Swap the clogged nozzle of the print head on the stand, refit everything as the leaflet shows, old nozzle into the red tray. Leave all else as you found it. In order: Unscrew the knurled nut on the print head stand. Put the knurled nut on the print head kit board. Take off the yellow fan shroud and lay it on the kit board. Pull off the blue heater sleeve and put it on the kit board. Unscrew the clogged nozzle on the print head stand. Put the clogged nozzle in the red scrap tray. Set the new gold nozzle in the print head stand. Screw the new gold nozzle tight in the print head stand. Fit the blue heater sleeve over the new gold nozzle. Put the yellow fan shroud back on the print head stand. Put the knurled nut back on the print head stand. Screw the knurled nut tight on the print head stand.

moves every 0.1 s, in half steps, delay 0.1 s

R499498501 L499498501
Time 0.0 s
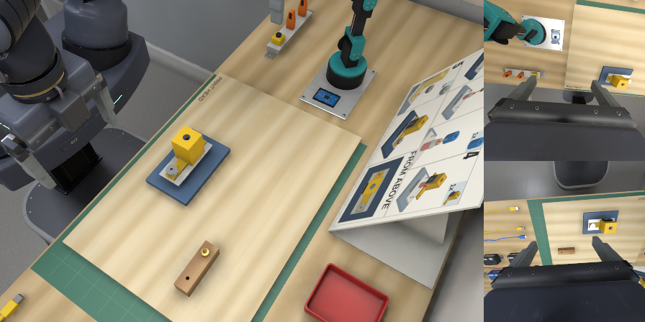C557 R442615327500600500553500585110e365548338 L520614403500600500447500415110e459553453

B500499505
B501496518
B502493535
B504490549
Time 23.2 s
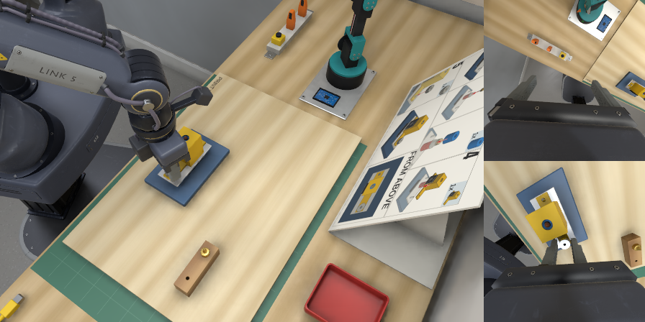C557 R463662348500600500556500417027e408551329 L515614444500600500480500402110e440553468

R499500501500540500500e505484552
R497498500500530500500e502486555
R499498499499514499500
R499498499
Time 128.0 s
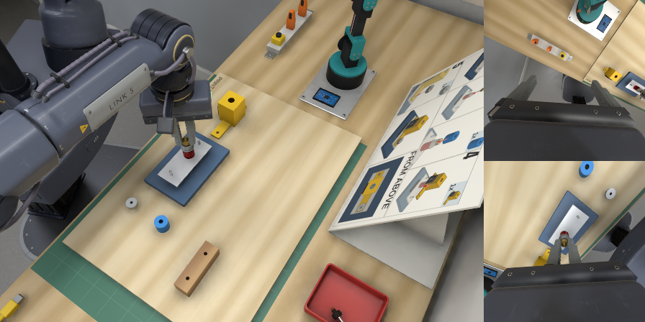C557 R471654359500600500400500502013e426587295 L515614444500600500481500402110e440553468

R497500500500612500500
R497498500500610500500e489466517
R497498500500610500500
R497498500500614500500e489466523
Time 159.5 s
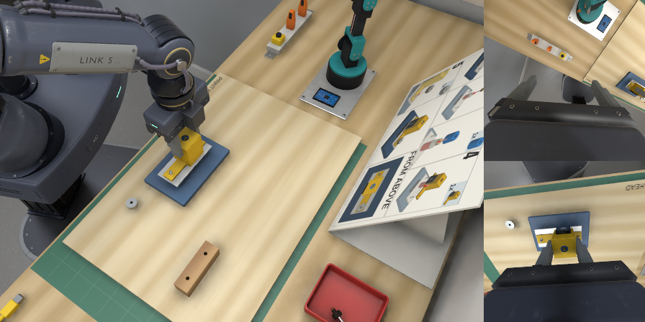C557 R471657359500600500557500582041e416558319 L515614444500600500480500402110e440553468

hold
hold
hold
R499500501
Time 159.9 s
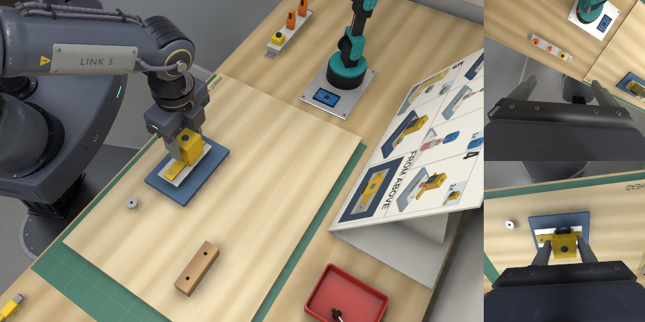C557 R471657359500600500557500582055e416559319 L515614444500600500481500402110e440553468

R499496501
R497482500
R497468497
R493460496500492500500
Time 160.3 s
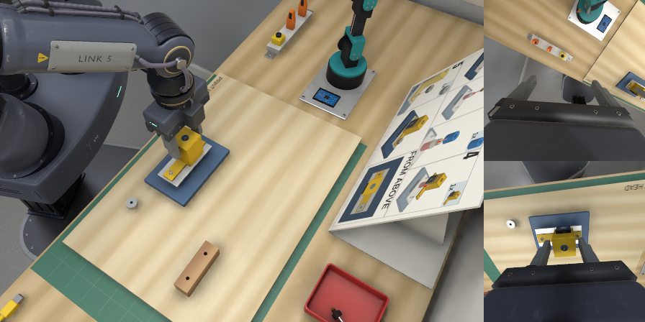C557 R471655359500600500557500582055e416558319 L515614444500600500481500402110e440553468

R484462490500480500500
R467474474500454500500
R448488456500426500500
R444496451500410500500
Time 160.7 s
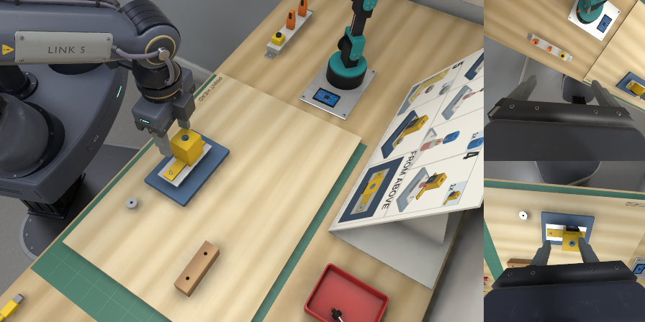C557 R466649355500600500535500594055e408555318 L515614444500600500480500402110e440553468

R446498456500402500500
R451498461500400500500
R454500461500398500500
R454506461499398501500
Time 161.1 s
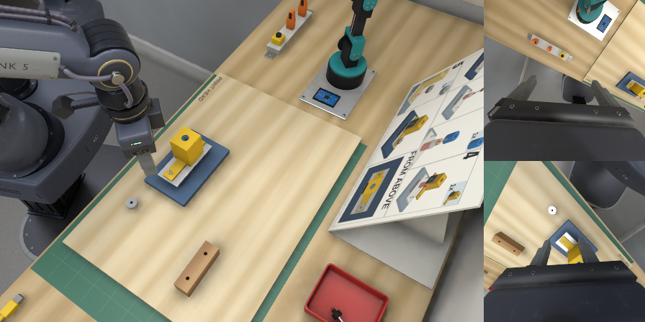C557 R456648346500600500473500596055e393552317 L515614444500600500480500402110e440553468

R457514464499400501500
R464530471500400500500
R471546475500398500500
R479560482500400500500e521518467
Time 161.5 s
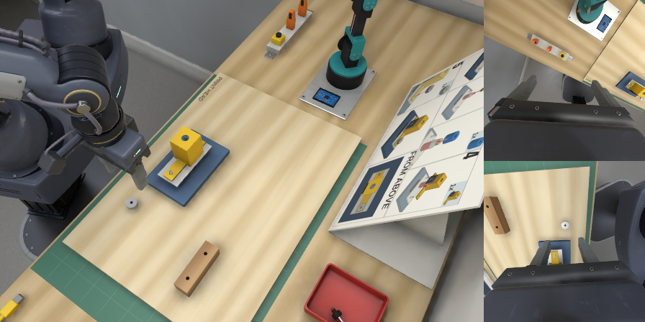C557 R447653338500600500411500545055e385550319 L515614444500600500481500402110e440553468

R486566489500406500500
R493556496500430500500
R496542499499456499500
R497522500499478499500
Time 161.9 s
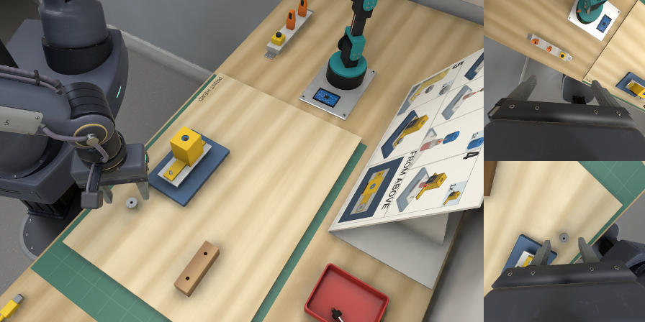C557 R444666336499600500401499486055e391555312 L515614444500600500481500402110e440553468

hold
hold
R500508503500502500479
R501518504
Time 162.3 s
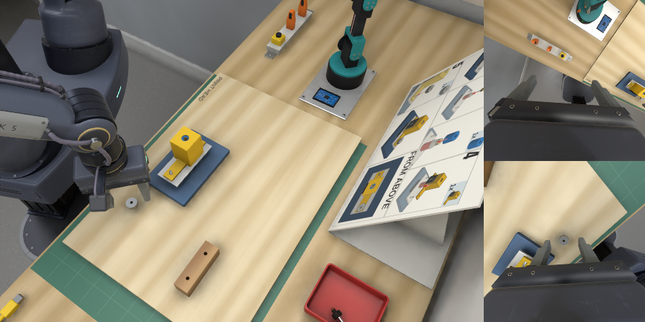C557 R444668336500600500402500480055e393556310 L515614444500600500480500402110e440553468

R500522503
R499518501
R497510500
hold
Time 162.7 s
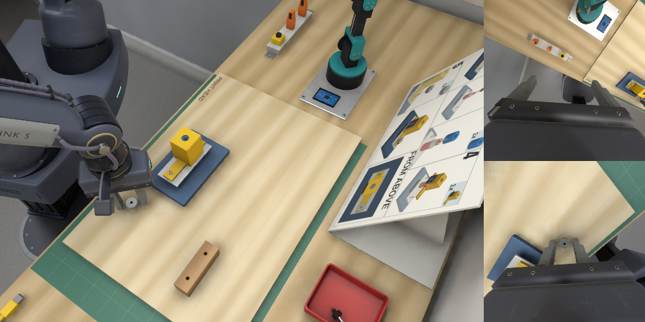C557 R445672336499600500402499481034e397559307 L515614444500600500480500402110e440553468

R499500501
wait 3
R499498499500500500466
hold
R499500499
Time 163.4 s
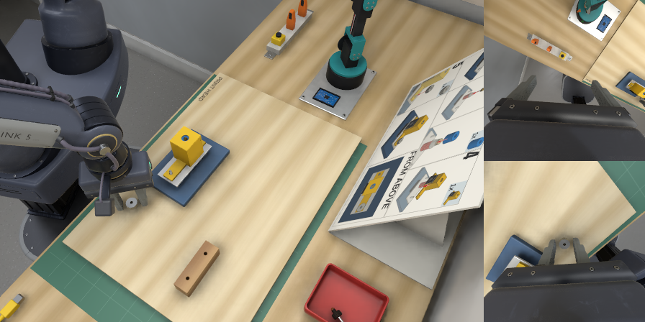C557 R444673336499600500402499481034e397559307 L515614444500600500480500402110e440553468

hold
hold
hold
hold
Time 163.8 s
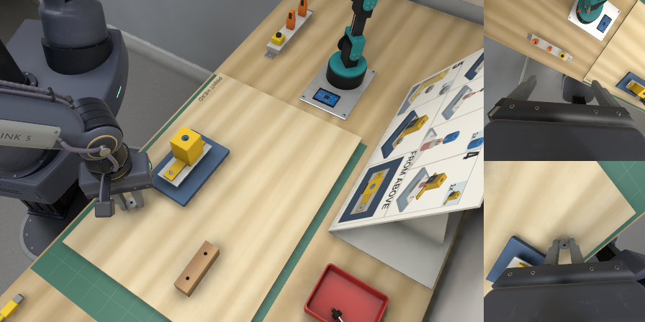C557 R444673336499600500402499481020e398559307 L515614444500600500480500402110e440553468

R497494500
R497480500499494499500
R499466501499482499500
R503452503500450500500
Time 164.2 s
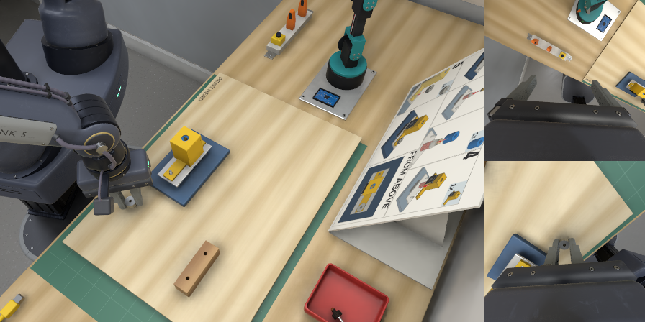C557 R444671336500600500402500479019e396558308 L515614444500600500480500402110e440553468

R507448504501418501500
R511452508500402500500
R519462512500398500500e494506489
R526472517500394500500e515520473
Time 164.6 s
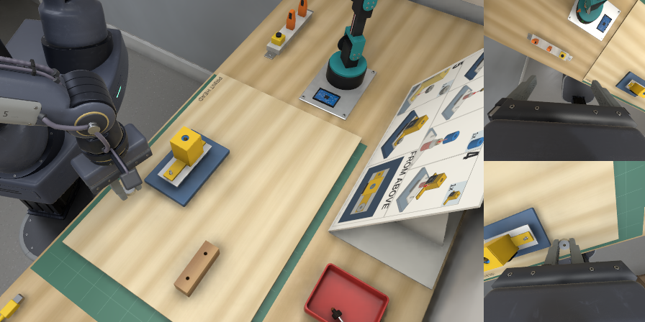C557 R446660337500600499432500427019e390555311 L515614444500600500480500402110e440553468

R530484518500394500500
R533494521500396500500
R534498522500396500500
R536500523501400499500
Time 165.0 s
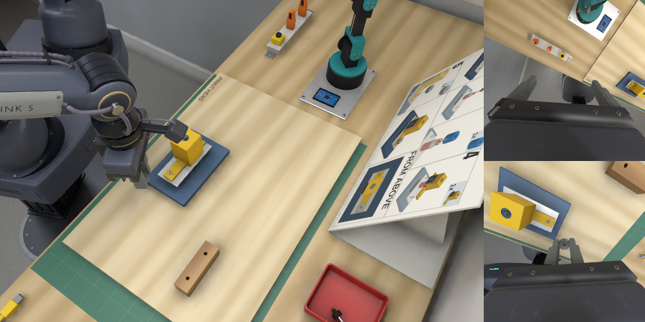C557 R453658341500600500502500400019e395560305 L515614444500600500481500402110e440553468

R536500523501402499500e556554460
R530504521500424500500e560578447
R524506518500446500500e565616430
R519504512500464500500e564634431
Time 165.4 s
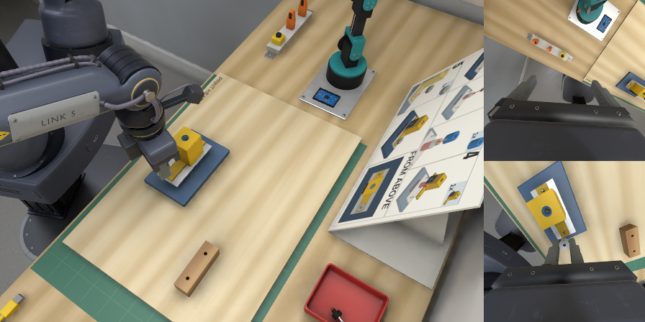C557 R461658346500600500561500421019e407572295 L515614444500600500481500402110e440553468

R511502505500482500500e540590461
Re517534488
R499498501499500499500
hold
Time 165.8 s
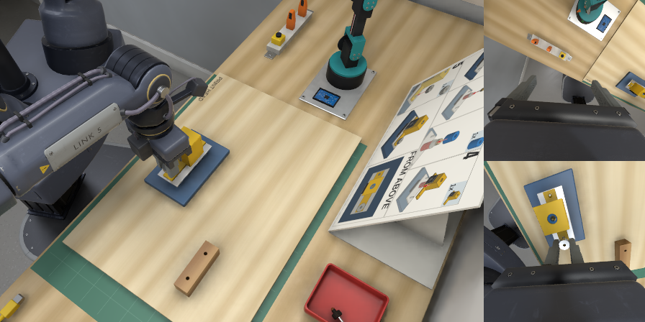C557 R463659347500600500570500429019e415591286 L515614444500600500480500402110e440553468

R499500501
R497506503
R499510504
R500510503
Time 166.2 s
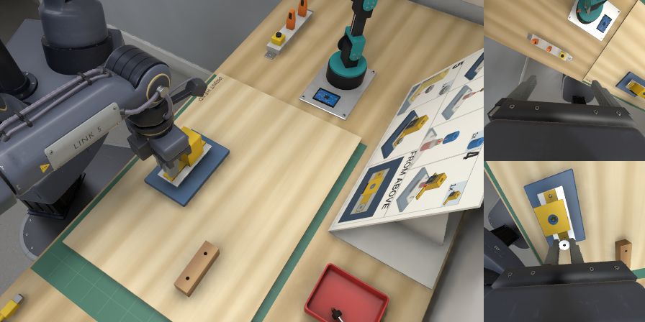C557 R463660347500600500570500429019e415591286 L515614444500600500481500402110e440553468

R499510501
R497512500
R499510501
R499504501
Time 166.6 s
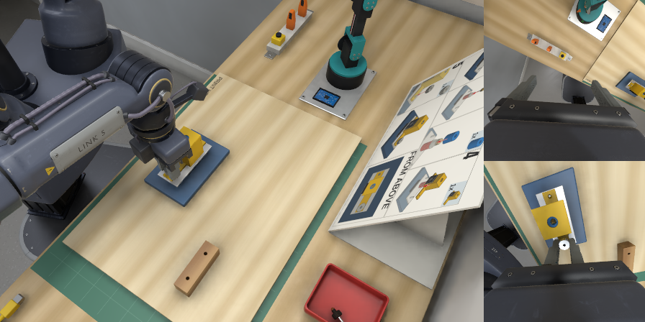C557 R463662348500600500570499429019e416592286 L515614444500600500480500402110e440553468

hold
hold
R499500501500544500500
R499500501500588500500e495474511
R499500501500606500500
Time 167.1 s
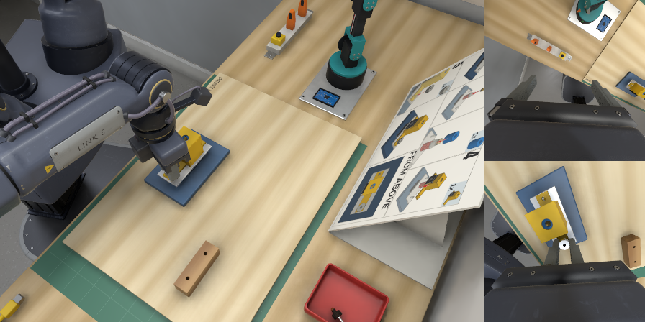C557 R463662348500600500561500421019e416591287 L515614444500600500480500402110e440553468

R499500501501608499500
R499500501501608499500e492468517
R499500501500608500500
R499500501500608500500
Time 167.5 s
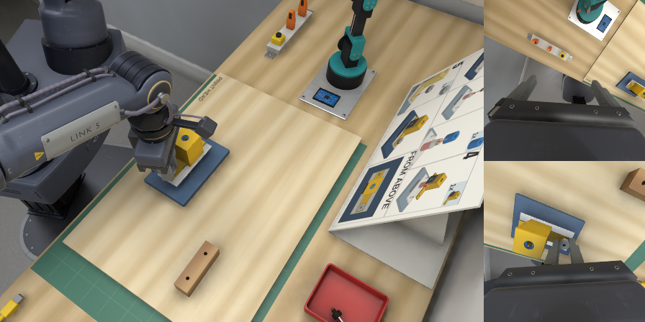C557 R463662348500600500486500401019e414583290 L515614444500600500480500402110e440553468

R499502501500608500500e496470521
R499502501500608500500
R499502501500610500500
R499502501500610500500e496472524
